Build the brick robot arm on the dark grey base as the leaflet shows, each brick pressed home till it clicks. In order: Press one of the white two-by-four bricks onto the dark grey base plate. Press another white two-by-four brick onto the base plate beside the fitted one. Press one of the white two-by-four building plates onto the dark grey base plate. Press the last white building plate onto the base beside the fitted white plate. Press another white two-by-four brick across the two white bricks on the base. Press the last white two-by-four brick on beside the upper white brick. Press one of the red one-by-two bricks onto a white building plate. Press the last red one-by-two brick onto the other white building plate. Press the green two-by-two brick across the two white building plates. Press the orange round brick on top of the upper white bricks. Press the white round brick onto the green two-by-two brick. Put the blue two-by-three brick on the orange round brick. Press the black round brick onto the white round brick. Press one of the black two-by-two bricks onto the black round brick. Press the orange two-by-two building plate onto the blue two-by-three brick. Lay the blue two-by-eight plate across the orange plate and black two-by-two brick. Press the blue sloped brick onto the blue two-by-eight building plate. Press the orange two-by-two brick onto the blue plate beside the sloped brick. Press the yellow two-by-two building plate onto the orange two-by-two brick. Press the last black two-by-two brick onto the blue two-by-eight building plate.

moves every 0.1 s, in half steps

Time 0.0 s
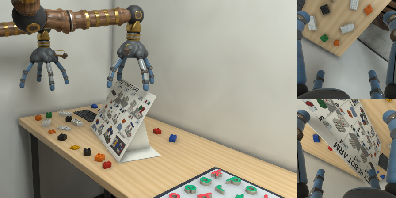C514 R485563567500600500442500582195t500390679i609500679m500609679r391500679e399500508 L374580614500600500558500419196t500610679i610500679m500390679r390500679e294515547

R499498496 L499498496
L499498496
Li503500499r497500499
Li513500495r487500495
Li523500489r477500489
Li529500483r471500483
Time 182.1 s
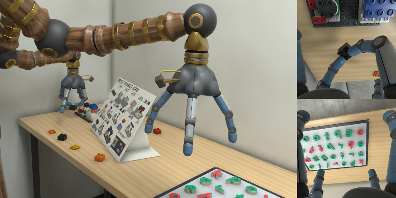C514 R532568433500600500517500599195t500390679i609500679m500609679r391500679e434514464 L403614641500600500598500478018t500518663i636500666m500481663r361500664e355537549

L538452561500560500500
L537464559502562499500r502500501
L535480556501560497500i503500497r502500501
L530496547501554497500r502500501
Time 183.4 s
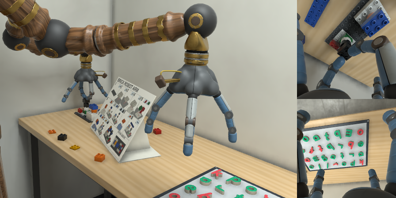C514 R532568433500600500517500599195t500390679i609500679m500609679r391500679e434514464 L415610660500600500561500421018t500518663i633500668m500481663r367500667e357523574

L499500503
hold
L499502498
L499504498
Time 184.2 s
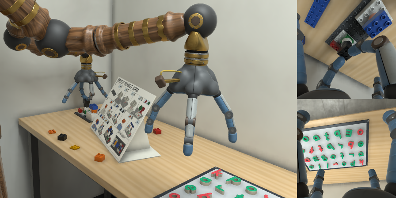C514 R532568433500600500517500599195t500390679i609500679m500609679r391500679e434514464 L416611660500600500561500421018t500518663i633500668m500481663r367500667e358523575

L498504497
L498512497
L498522497
L498522497
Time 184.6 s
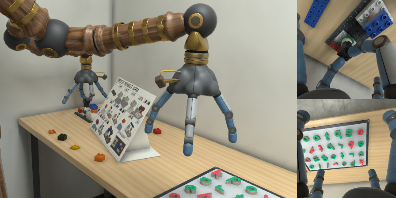C514 R532568432500600500517500599195t500390679i609500679m500609679r391500679e434514464 L416612660500600501561500421019t500518661i633500668m500480661r367500667e358523575

hold
hold
hold
L499504498
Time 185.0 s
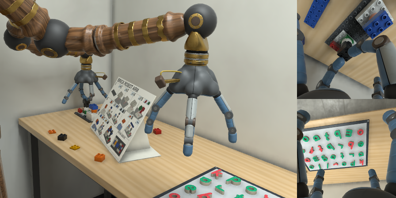C514 R532568433500600500517500599195t500390679i609500679m500609679r391500679e433514464 L416612660500600500561500421019t500518661i633500668m500480661r367500667e359523575

L499492498
L496492498
hold
L498494497
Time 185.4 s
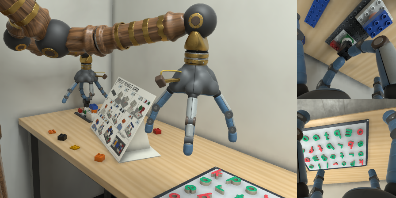C514 R532568433500600500517500599195t500390679i609500679m500609679r391500679e434514464 L416612660500600500561500421018t500518663i633500668m500481663r367500667e358523575

L501498497
L499500498
L496500498
hold
L498500497
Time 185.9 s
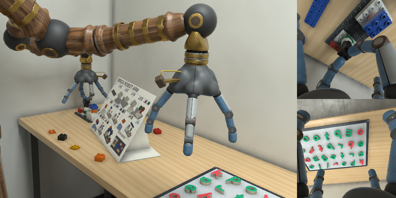C514 R532568433500600500517500599195t500390679i609500679m500609679r391500679e434514464 L416612660500600500561500421018t500518663i633500668m500481663r367500667e358523574

hold
L499502498
L499506498
L497512499
L497518499
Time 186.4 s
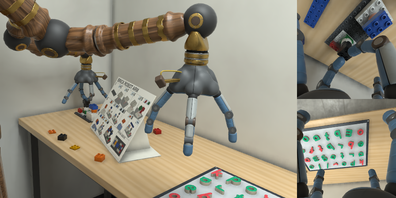C514 R532568433500600500517500599195t500390679i609500679m500609679r391500679e434514464 L416612660500600500561500421018t500518662i633500668m500481663r367500667e358523574

L497520499
hold
hold
L497504499t500497500i506500495m500505499
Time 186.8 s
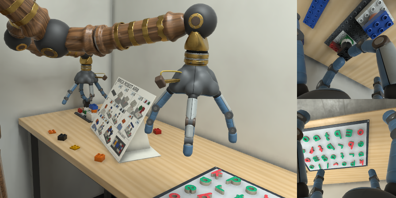C514 R532568432500600500517500599195t500390679i609500679m500609679r391500679e433514464 L416613660500600500561500421018t500519661i633500668m500481661r367500667e359523575

L496494498t500496499i505500496m500506498
L496492498t500499499i502500499m500502499
L499490498t500501499i501500500m500499499
L498482497t500502499m500498499
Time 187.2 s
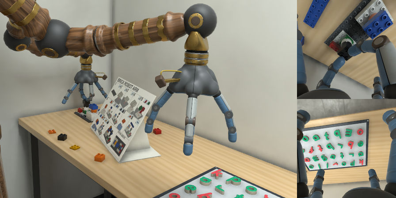C514 R532568433500600500517500599195t500390679i609500679m500609679r391500679e434514464 L416612660500600500561500421018t500519662i634500668m500481662r367500667e358523574

L496472493t500499499m500501499
L492466482t500503500i505500496m500497500r495500497
L487464466t500504501i508500494m500496501r492500494
L476472435t500505501i510500492m500495501r491500493
